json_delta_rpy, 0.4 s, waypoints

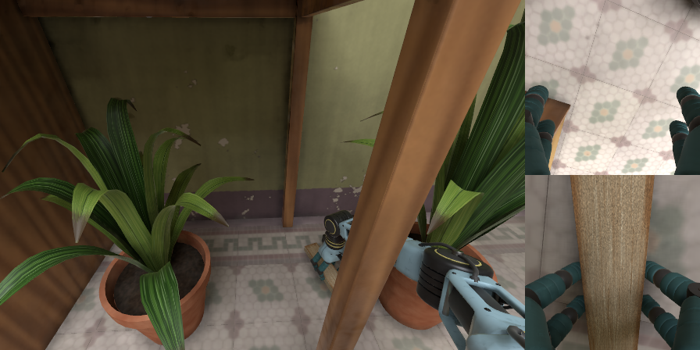R 505 -440 30, 0 0 -100, 5 100 0, 47, tips 18 -31 130, 19 32 131, -19 32 131, -19 -31 131. L 339 312 266, 0 0 -100, -100 0 0, 112, tips 19 66 131, 19 -66 131, -19 -66 131, -19 66 131. Base. Head -23 32. Camera 134 -35 729, 78 -33 -53, -39 -92 0

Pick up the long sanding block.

{"right": {"position": {"x": 0.1, "y": -0.4, "z": 33.2}, "grip": 0.30, "thumb": {"thumb_x": 0.0, "thumb_y": 22.3, "thumb_z": -6.4}, "index": {"index_x": 0.0, "index_y": -34.9, "index_z": -12.7}, "middle": {"middle_x": 0.0, "middle_y": -34.9, "middle_z": -12.8}, "ring": {"ring_x": 0.0, "ring_y": 34.4, "ring_z": -12.7}}, "left": {"position": {"x": 0.0, "y": 0.1, "z": 0.0}, "rotation": {"roll": 0.1, "pitch": 0.0, "yaw": 0.0}}, "base": {"forward": 0.3, "left": 0.0, "turn_left": 0.0}, "head": {"pan": 0.2, "tilt": 0.1}}
